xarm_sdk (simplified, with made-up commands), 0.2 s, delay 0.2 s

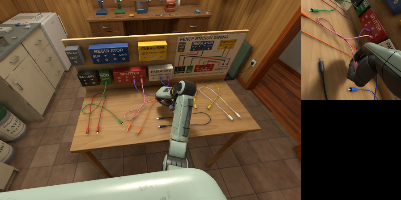R 190 609 38, 15 14 -98, -68 74 1, 0, tips 22 50 128, 26 61 130, 8 54 76, -14 52 68. Base. Head 83 48. Camera 39 79 682, 8 66 -74, 99 -12 0
arm.set_servo_cartesian([189.8, 608.7, 38.3, 179.6, 11.7, -137.5])
arm.set_gripper_position(0)
arm.move_thumb(22.1, 49.9, 128.1)
arm.move_index(26.0, 60.8, 130.5)
arm.move_middle(8.5, 53.8, 76.2)
arm.move_ring(-13.6, 51.7, 67.6)
base.move(0.0, 0.0, 0.0)
head.move(83.2, 48.0)

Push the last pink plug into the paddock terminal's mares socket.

arm.set_servo_cartesian([195.0, 596.6, 23.9, 179.9, 12.0, -147.8])
arm.move_thumb(23.1, 56.9, 124.1)
arm.move_index(27.0, 51.8, 125.5)
arm.move_middle(8.5, 53.8, 75.1)
arm.move_ring(-13.6, 51.8, 67.6)
